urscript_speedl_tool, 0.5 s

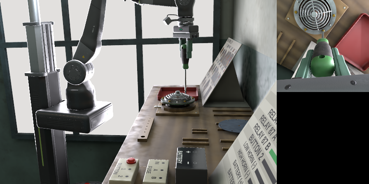R 192 154 1288, 1 100 0, -51 1 86, 31. Base. Camera 378, -1 23 97, 100 4 0

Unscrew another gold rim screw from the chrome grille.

speedl(in_tool([0.002, 0.007, 0.000, 0.01, 0.01, -2.08]), a=5)
rq_move(205)
set_base([0.000, 0.000, 0.000])
